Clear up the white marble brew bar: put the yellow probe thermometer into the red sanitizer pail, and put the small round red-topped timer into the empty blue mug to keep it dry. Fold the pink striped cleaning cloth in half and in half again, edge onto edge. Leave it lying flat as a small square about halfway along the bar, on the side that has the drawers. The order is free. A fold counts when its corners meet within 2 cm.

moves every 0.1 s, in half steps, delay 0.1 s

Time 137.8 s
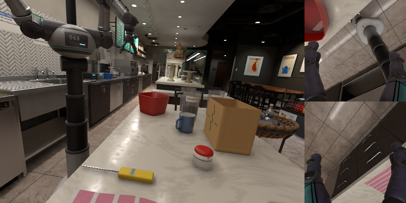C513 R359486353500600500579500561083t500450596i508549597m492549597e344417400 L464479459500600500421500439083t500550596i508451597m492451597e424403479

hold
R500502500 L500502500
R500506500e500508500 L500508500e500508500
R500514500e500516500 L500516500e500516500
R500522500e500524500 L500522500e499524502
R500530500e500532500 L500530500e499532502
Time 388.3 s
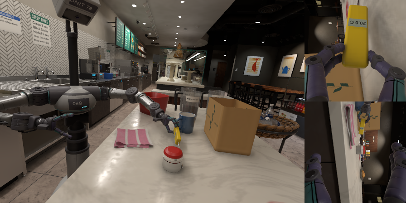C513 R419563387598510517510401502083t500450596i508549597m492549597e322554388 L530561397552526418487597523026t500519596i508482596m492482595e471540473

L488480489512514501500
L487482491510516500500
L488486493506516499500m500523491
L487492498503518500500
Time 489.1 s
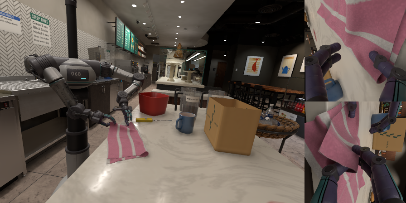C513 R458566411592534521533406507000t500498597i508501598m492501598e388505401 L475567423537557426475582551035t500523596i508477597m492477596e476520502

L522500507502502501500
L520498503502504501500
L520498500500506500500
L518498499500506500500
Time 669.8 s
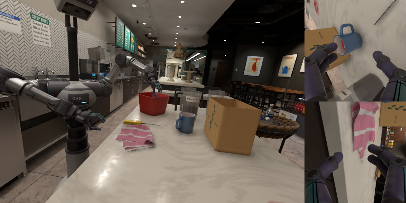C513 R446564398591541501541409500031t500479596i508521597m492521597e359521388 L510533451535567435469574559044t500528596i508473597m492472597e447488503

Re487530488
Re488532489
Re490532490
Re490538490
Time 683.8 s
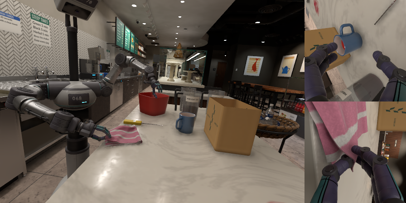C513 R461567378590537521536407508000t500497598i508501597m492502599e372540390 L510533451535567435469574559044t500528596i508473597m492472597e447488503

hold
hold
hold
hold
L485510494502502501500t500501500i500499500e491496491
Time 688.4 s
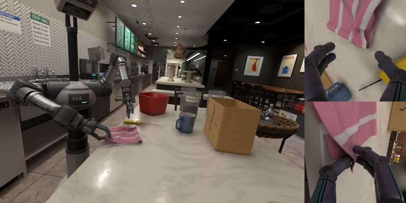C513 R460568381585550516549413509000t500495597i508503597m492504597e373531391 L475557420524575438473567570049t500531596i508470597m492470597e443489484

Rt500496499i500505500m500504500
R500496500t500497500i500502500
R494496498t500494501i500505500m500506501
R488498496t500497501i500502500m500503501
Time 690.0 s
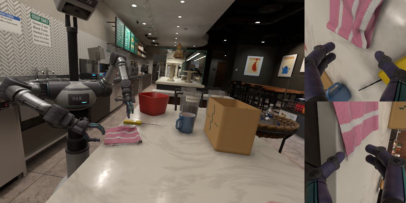C513 R453567378585550515549413509026t500481596i508518597m492518597e366529388 L475557420524575438473567570049t500531596i508470597m492470597e443489484

R519494501499516519500
R523494499499520522500
R522496501499518519500
R520500503498512516500
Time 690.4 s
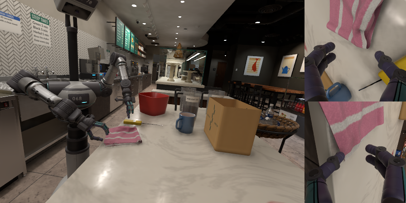C513 R457567378578562503562422502026t500481596i508518597m492518597e375521395 L475557420524575438473567570049t500531596i508470597m492470597e443489484

R516504502499506512500
R510508503
R506510502500502503500
R502512501
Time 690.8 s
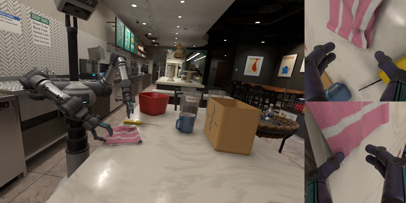C513 R460568379575566501566425501026t500481596i508518597m492518597e379521398 L475557420524575438473567570049t500531596i508470597m492470597e443489484

R500510500
R500508500
R501504498
R501502496
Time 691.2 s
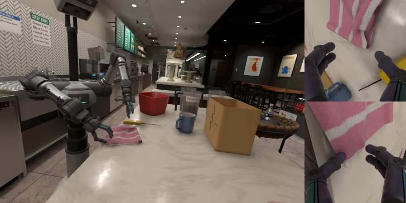C513 R460570379574567500567426500023t500483595i508518597m492518597e380522398 L475557420524575438473567570049t500531596i508470597m492470597e443489484

R502502494t500497501
R501502491t500496501
R501500491
R501500491t500495501
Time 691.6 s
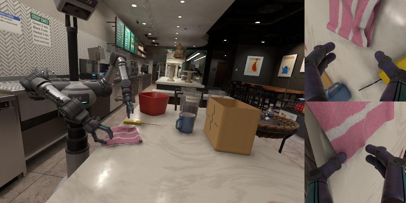C513 R460570377574567501567426500023t500484595i508518597m492518597e380523398 L475557420524575438473567570049t500531596i508470597m492470597e443489484

R503500492t500494501
R502502494
Rt500494501
Rt500493501
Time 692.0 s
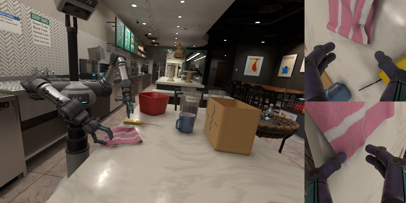C513 R461570376574567501567426500023t500483595i508518597m492518597e381524398 L475557420524575438473567570049t500531596i508470597m492470597e443489484

Rt500493502
Rt500492502
L500500497
Rt500491502 L500500483496498505500
L502502464493498510500t500499500i500501500m500501500
L505504446488498513500t500495500i500504500m500504500
Rt500490501 L506504435485498517500t500499500i500502500m500501500
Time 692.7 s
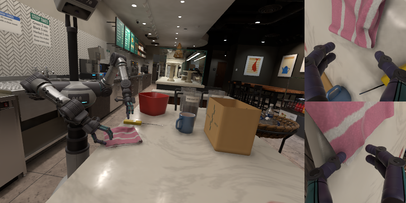C513 R461570376574567500567426500024t500483596i508518597m492518597e381524398 L475557417522574436471567568049t500531596i508470597m492470597e444490481

L504506431484496518500t500496500i500503500m500503500
L503506428486496519500t500492499i500507500m500507500
L503504428486496519500t500499500i500501500m500501500e507534450
Rt500489502 L502504430484498518500m500501500e505538452
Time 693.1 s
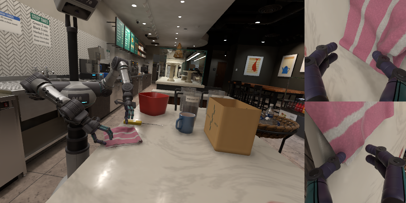C513 R461570376574567500567426500024t500482595i508518597m492518597e381524398 L476558402514569429460570559041t500526596i508474597m492474597e449497473

L504504431484498518500t500503500i500498500m500498500e506542455
R500502500 L505506432485496517500t500501500i500499500m500499500
L504508441487496515500i500501500
Rt500489501 L505510452489498512500
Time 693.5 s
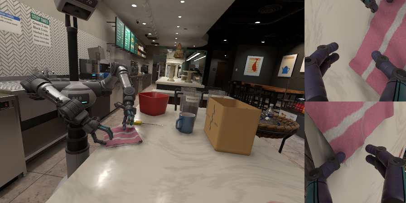C513 R461570376574567500567426500025t500482596i508518597m492518597e381524398 L477559386507561421448570550041t500526596i508474597m492474597e450508461

L508516459
L509522464499500502500
Rt500488501 L507522470
L508520476
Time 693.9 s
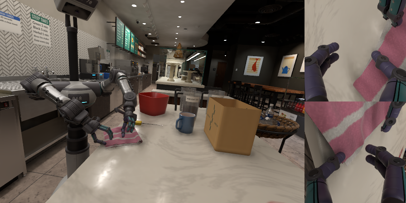C513 R461570376574567500567426500025t500482596i508518597m492518597e381524398 L479562378505559419445569547041t500526596i508475597m492474597e450515456

L506518485
L503516492
L502514497
Rt500489502 L501514498
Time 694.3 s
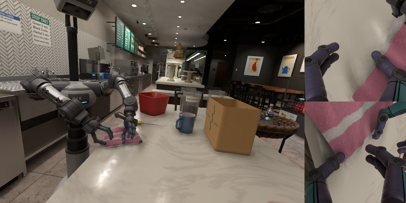C513 R461570376574567500567426500025t500481595i508518597m492518597e381524398 L480567375505559419445569547041t500526596i508475597m492474597e450521453

L500510500
L500508500
hold
hold
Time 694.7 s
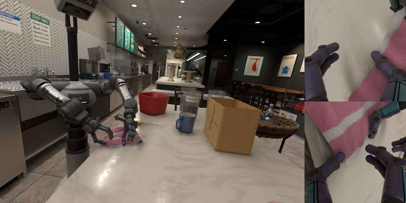C513 R461569376574567500567426500025t500481596i508518597m492518597e381524398 L480569375505559419445569547039t500525596i508475597m492474597e451522453

hold
R501504498
R502504497 Lt500503500
R502504494
R503504492
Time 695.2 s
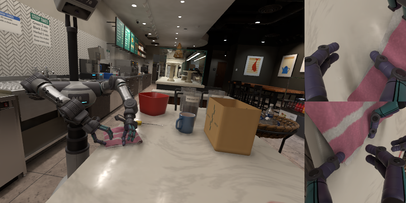C513 R461569375574567500567426500025t500481596i508518597m492518597e381525398 L480569375505559419445569547039t500524596i508475597m492474597e451522453

R504504491t500490501
R504504491 Lt500504501
R503504492
R504504495
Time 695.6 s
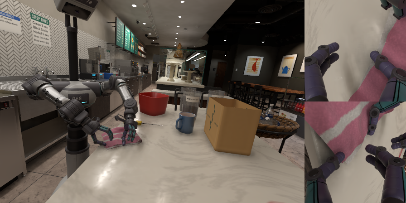C513 R461569374574567500567426500026t500481596i508518597m492518597e382527398 L480569375505559419445569547039t500525596i508475597m492474597e451522453

Lt500504501
R501506498t500491501 Lt500505500
hold
Rt500491501 Lt500505500
Rt500491501 L500502500
L498492503
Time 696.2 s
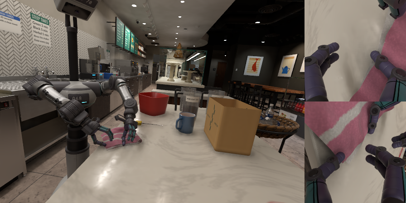C513 R462570373574567500567426500025t500481596i508518597m492518597e382527398 L480569375505559419445569547039t500525596i508475597m492474597e451522453

L498482506t500505500
L496468512
Rt500491502 L494460518t500499500
L491462526500500497500t500497500
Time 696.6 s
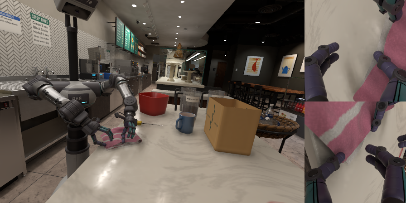C513 R462570373574567500567426500025t500482595i508518597m492518597e382527398 L480565376505559419445569547044t500529596i508475597m492474597e450518454

L486470532499502494500
L480480545500504490500
L473488557501506486500
L468490564502506484500t500499500
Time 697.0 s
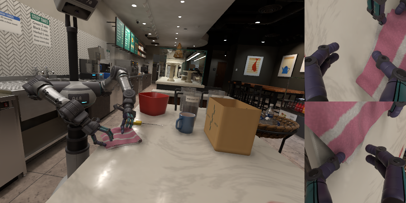C513 R462570373574567500567426500025t500482596i508518597m492518597e382527398 L477559383506558419449572547041t500527596i508475597m492474597e452508462

L466490564502508484500
L466492564501508486500
L467492562501508486500e545510577
L468494558501506486500
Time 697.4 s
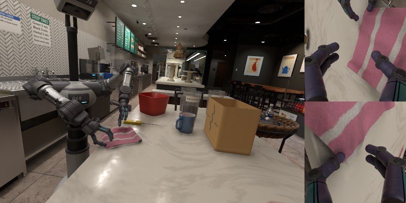C513 R462570373574567500567426500025t500482596i508518597m492518597e382527398 L469556398509557419461577550040t500526596i508475597m492474597e464505484

L469500552501506486500
L469508546499508484500m500501500
L466516540497508483500t500499500i500501500m500502500
L464524536495508484500t500496500i500503500m500503500
